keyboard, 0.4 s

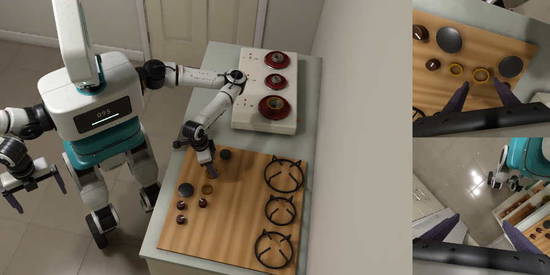R -515 1169 636, 0 100 0, 87 0 50, 128. L 33 1389 902, 29 96 5, -17 0 99, 72. Base. Camera 1452, 0 80 60, 100 0 0

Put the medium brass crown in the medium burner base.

L> d1 f25 w1
